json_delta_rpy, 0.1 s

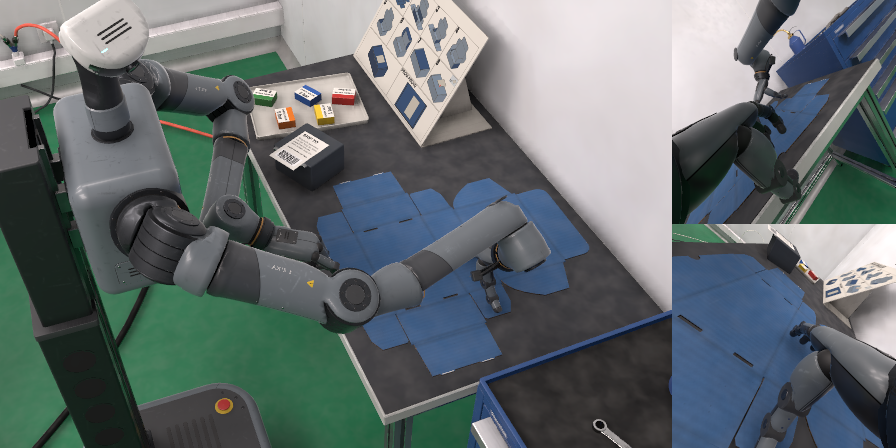R 660 -185 12, -1 1 -100, -1 100 1, 96, tips 17 -37 107, 32 130 106, 6 131 107, -21 131 104. L 358 -94 39, 34 -16 -93, -84 40 -37, 37, tips 17 -10 115, 27 -83 116, 6 -44 75, -13 -40 67. Base. Camera 48 -1138 1271, 23 67 -70, 94 -34 -2

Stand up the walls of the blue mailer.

{"right": {"position": {"x": 5.7, "y": 6.3, "z": -2.4}, "rotation": {"roll": 0.0, "pitch": -0.2, "yaw": -0.3}}}
